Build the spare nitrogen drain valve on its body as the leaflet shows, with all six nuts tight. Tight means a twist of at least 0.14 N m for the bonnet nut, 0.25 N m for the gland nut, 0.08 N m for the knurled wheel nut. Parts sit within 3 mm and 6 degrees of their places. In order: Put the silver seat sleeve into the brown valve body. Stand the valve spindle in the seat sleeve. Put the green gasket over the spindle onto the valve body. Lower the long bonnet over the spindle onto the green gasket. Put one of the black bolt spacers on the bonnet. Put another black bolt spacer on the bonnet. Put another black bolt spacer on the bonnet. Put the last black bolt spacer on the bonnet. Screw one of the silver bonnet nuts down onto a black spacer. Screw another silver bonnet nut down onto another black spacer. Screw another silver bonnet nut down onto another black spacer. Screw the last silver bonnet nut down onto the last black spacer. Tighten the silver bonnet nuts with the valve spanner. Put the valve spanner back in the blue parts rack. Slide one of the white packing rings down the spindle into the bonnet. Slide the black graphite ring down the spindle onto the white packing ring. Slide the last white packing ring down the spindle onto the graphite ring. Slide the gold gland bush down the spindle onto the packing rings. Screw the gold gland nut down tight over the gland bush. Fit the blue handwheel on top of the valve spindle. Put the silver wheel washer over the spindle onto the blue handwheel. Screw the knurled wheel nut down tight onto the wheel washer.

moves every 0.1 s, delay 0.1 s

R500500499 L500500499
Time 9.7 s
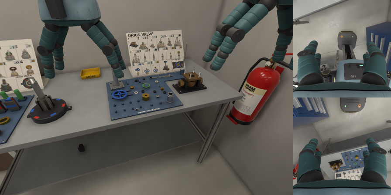C537 R546520308500600500400500499112t519434631i519566631m481566631r481434631e592499258 L471527314500600500600500501112t519566631i519434631m481434631r481566631e421495261 E500537

R500498499 L500498499
R500494499e499495501 L500494499e500495501
R499489498e500489501 L499489499e500489500
R499483498e500483501 L499483498e500483500
R499478498e499479501 L499478498e500479501
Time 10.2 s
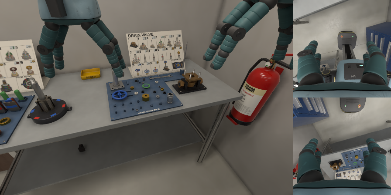C537 R546520308500600500400500499112t519434631i519566631m481566631r481434631e592498257 L471527314500600500600500501112t519566631i519434631m481434631r481566631e421494261 E500537

R500472499e498475501 L500472498e502476501
R500469499e497473501 L500469499e502474502
R500470499e497473501 L500470499e502474501
R500472499e498474500 L500473499e501475501
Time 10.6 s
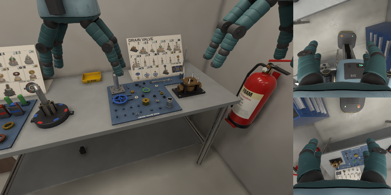C537 R546519308500600500400500499112t519434631i519566631m481566631r481434631e591497258 L471526314500600500600500501112t519566631i519434631m481434631r481566631e422494261 E500537

R500474499e499475500 L500474499e501475501
R500474498e500475501 L500474499e501475501
R499475498e500475501 L499475499e500475501
R499475498e500475501 L499475498e500475501
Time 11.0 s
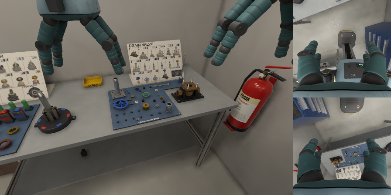C537 R546518308500600500400500499112t519434631i519566631m481566631r481434631e591497258 L471525314500600500600500501112t519566631i519434631m481434631r481566631e422494261 E500537

R500476499e500475501 L499476498e500475500
R500474499e500475501 L500474498e501475501
R500475499e500475501 L500475499e500475501
R500474499e500474501 L500474499e500475501
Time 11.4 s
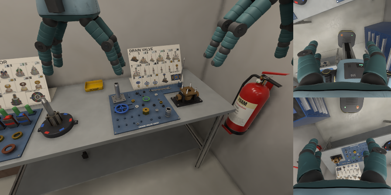C537 R546518308500600500400500499112t519434631i519566631m481566631r481434631e591497258 L471525314500600500600500501112t519566631i519434631m481434631r481566631e422494261 E500537

R500475499e500474501 L500474499e500474501
R499474498e500474501 L499474499e500474501
R499473498e499474501 L499473498e501474501
R499473498e499474501 L499474498e500475501
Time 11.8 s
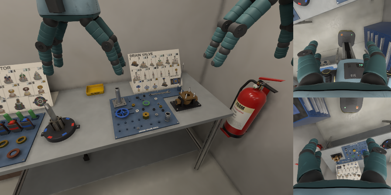C537 R546519308500600500400500499112t519434631i519566631m481566631r481434631e591497258 L471526314500600500600500501112t519566631i519434631m481434631r481566631e422494261 E500537

R500474499e499474501 L500474498e501475501
R500475499e500475501 L500475499e500475501
R500474499e500475501 L500474499e501475501
R500474498e499475501 L500474499e501475501
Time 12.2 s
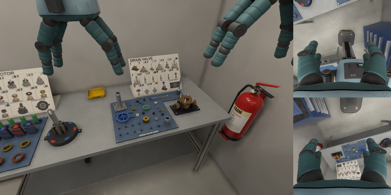C537 R546518308500600500400500499112t519434631i519566631m481566631r481434631e591497258 L471526314500600500600500501112t519566631i519434631m481434631r481566631e422494261 E500537

R500476498e500475500 L500476498e500475501
R499480498e502476500 L500480498e498476500
R499486499e503482501 L499486498e498481500
R499492499
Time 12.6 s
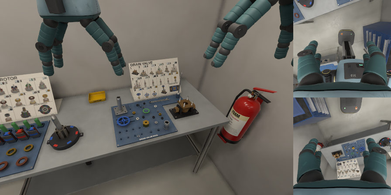C537 R546519308500600500400500499112t519434631i519566631m481566631r481434631e592498257 L471527314500600500600500501112t519566631i519434631m481434631r481566631e421494261 E500537

L499497499
hold
hold
R500499498
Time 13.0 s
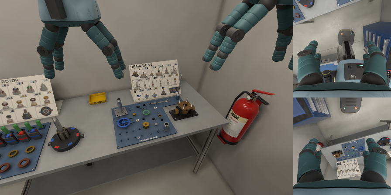C537 R546520308500600500400500499112t519434631i519566631m481566631r481434631e592499258 L471527314500600500600500501112t519566631i519434631m481434631r481566631e421495261 E500537

hold
hold
B503500502
B508499506
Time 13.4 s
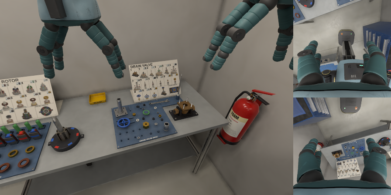C537 R546520308500600500400500499112t519434631i519566631m481566631r481434631e592499258 L471527314500600500600500501112t519566631i519434631m481434631r481566631e421495261 E500537

B515497512
B523496517
B530496522
B536495527
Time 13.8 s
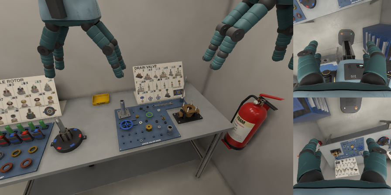C537 R546520309500600500400500499112t519434631i519566631m481566631r481434631e592499259 L471527315500600500600500501112t519566631i519434631m481434631r481566631e421495262 E500537

B541495532
B546494535
B550494538
B553493540
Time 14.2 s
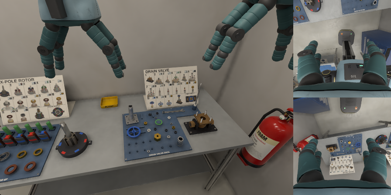C537 R546520309500600500400500499112t519434631i519566631m481566631r481434631e592499258 L471527315500600500600500501112t519566631i519434631m481434631r481566631e421495261 E500537

B556493542
B557493543
B558493544
B557493543
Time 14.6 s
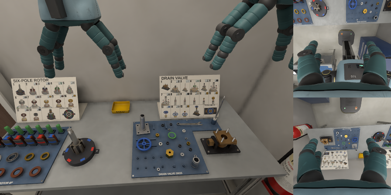C537 R546520308500600500400500499112t519434631i519566631m481566631r481434631e592499257 L471527314500600500600500501112t519566631i519434631m481434631r481566631e421495261 E500537

B556493542
B553494540
B550494538
B546494535
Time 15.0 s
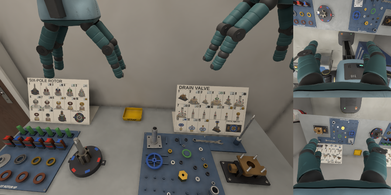C537 R546520308500600500400500499112t519434631i519566631m481566631r481434631e592499257 L471527314500600500600500501112t519566631i519434631m481434631r481566631e421495260 E500537

B541494531
B535495527
B529496522
B523497517
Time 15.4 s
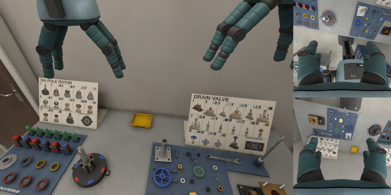C537 R546520308500600499400500499112t519434631i519566631m481566631r481434631e592498256 L471527314500600500600500501112t519566631i519434631m481434631r481566631e421495259 E500537

B516498512
B508499507
hold
hold
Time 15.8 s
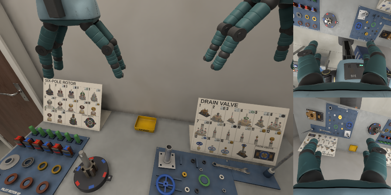C537 R546520308500600499400500499112t519434631i519566631m481566631r481434631e592498256 L471527314500600500600500501112t519566631i519434631m481434631r481566631e421495259 E500537

L500499497
hold
hold
hold
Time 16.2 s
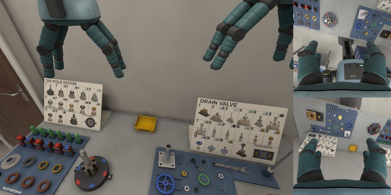C537 R546520308500600500400500499112t519434631i519566631m481566631r481434631e592499258 L471527314500600500600500501112t519566631i519434631m481434631r481566631e421495261 E500537

hold
hold
hold
E492503
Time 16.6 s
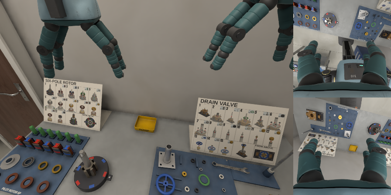C537 R546520308500600500400500499112t519434631i519566631m481566631r481434631e592499257 L471527314500600500600500501112t519566631i519434631m481434631r481566631e421495261 E500537

E470512
E437526
E403539
E377550
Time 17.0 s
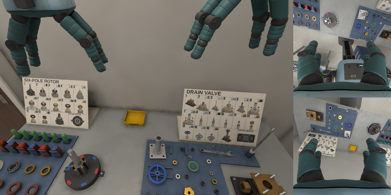C542 R529518317500600500402500478112t519434631i519566631m481566631r481434631e584497277 L454525307500600500598500522112t519566631i519434631m481434631r481566631e416494244 E488542

E366554
E370553
E390545
L500500499 E423531
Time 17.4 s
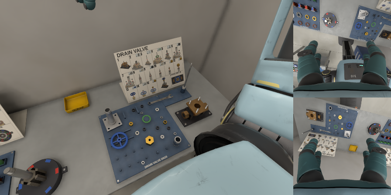C554 R479514322500600500428500431112t519434631i519566631m481566631r481434631e548493316 L421521275500600500572500569112t519566631i519434631m481434631r481566631e421489202 E456555

hold
hold
hold
hold
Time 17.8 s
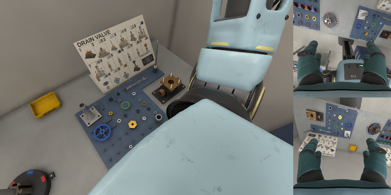C558 R467513319500600500439500421112t519434631i519566631m481566631r481434631e535492323 L415520264500600500561500579112t519566631i519434631m481434631r481566631e427489191 E448558

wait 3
R501500499 L501499499
R501501499e500498503 L501495499e500496501
Re502494504 L501490499e500491501
Re503489506 L501485499e499485501
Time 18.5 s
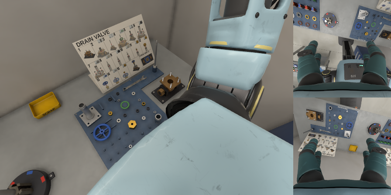C558 R467514319500600500439500421112t519434631i519566631m481566631r481434631e536492324 L415520263500600500561500579112t519566631i519434631m481434631r481566631e427488191 E448558

R501500499e504486507 L501482498e499482501
Re505485507 L501480498e499479501
Re505484507 L501478498e500478501
R501499499e504484507 L501478499e500479501
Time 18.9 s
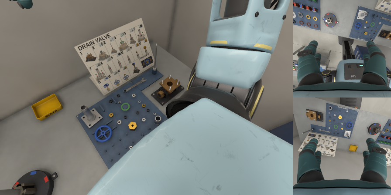C558 R467521319500600500439500421112t519434631i519566631m481566631r481434631e538493326 L415520263500600500561500579112t519566631i519434631m481434631r481566631e427488191 E448558

Re503485506 L501480499e499481501
Re502488505 L501484499e499484501
L501489499e499489501
R501499498 Le500494501
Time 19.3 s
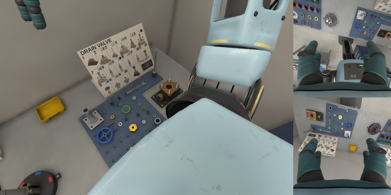C558 R467527319500600500439500421112t519434631i519566631m481566631r481434631e539495328 L415520263500600500561500579112t519566631i519434631m481434631r481566631e427488191 E448558

hold
hold
Rt500504500i500496500m500496500r500504500 L495499491t500495500i500505500m500505500r500495500e493504495
Rt500512500i500488500m500488500r500512500 L489499483e487508489
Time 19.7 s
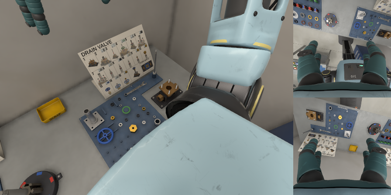C558 R467528318500600500439500421112t519434631i519566631m481566631r481434631e539496328 L415521263500600500561500579112t519566631i519434631m481434631r481566631e426489191 E448558

L483499475t500495500i500505500m500505500r500495500e485510482
R500499498t500511500i500489500m500489500r500511500 L479499470t500496500i500504500m500504500r500495500
Rt500511499i500490499m500490499r500510499 L476499467t500496501i500507502m500507502r500493502
Rt500511500i500489500m500489500r500511500 L476500466t500486502i500522503m500522503r500478503
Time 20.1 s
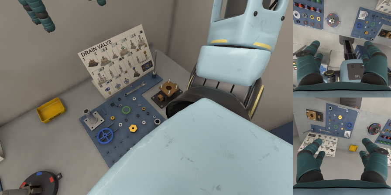C558 R467528319500600500439500421090t519447631i519553631m481553631r481447631e539496328 L409520255500600500561500579103t519559631i519440631m481440631r481560631e422492183 E448558

Rt500511500i500489500m500489500r500511500 L476500466t500496501i500506501m500506501r500494501
Rt500512500i500488500m500488500r500512500 L477500468t500489501i500517501m500517501r500483501e488514481
Rt500512500i500489500m500489500r500511500 L480499472t500507498i500490497m500490497r500510497e489513484
Rt500512500i500489500m500489500r500511500 L484499477
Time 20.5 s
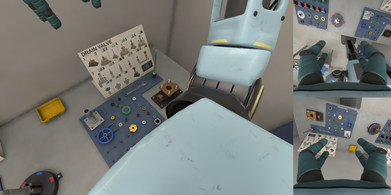C558 R467528319500600500439500421063t519462631i519541631m481541631r481459631e539496328 L400520244500600501561499579079t519550633i519454634m481454634r481546634e418497175 E448558

Rt500512500i500488500m500488500r500512500 L490499485
Rt500510500i500488500m500488500r500512500
Rt500505500i500489500m500489500r500511500
Rt500504500i500494500m500494500r500506500
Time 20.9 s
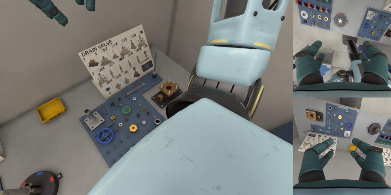C558 R467528319500600500439500421037t519475631i519528631m481528631r481472631e539496328 L397521239500600500561500579098t519558631i519443631m481443631r481557631e417499173 E448558

Rt500503499i500496499m500496499r500504499 Li500499500m500499500r500501500
Rt500509498i500489497m500489497r500511497
Rt500501500i500499500m500499500r500501500
R501499498
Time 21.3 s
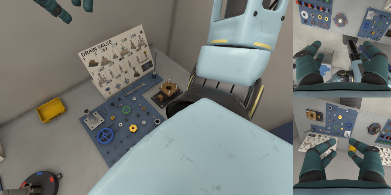C558 R467528319500600500439500421023t519481630i519520630m481520630r481480630e539496328 L397520239500600500561500579100t519558631i519442631m481442631r481558631e417499173 E448558

R502499498t500496501 L502499498
hold
hold
hold
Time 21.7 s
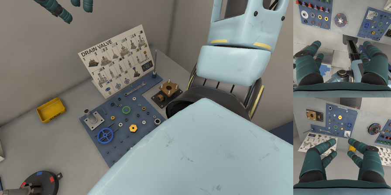C558 R467528318500600500439500421028t519478631i519522631m481522631r481478631e539496328 L397520239500600500561500579100t519558631i519442631m481442631r481558631e417499173 E448558

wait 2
R502500501
R503502505501502500500
R505505512501504500500
R508508520502507500500e509502500
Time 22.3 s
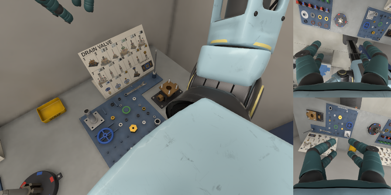C558 R467529320500600500438500422028t519478631i519522631m481522631r481478631e540496329 L397520239500600500561500579100t519558631i519442631m481442631r481558631e417499173 E448558

R512512528502509500500e514502499
R517516535503511500500e518503499
R522520541503512500500e521505500
R527525546503514499500e524507501
